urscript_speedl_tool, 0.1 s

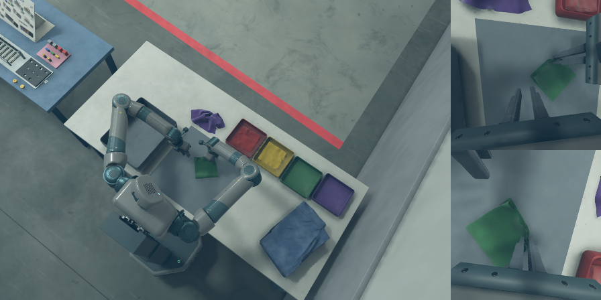R 19 2161 714, -3 100 -4, 57 5 82, 10. L -147 2097 724, 23 97 -12, 85 -26 -46, 24. Base. Camera 2976, 5 94 34, 100 -5 0

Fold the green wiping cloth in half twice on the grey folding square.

speedl(in_tool([0.008, 0.018, -0.001, -0.04, -0.01, 0.00]), a=5) # right
rq_move(227) # right
speedl(in_tool([0.000, 0.000, 0.000, 0.00, 0.00, 0.00]), a=5) # left
rq_move(207) # left
set_base([0.000, 0.000, 0.00])
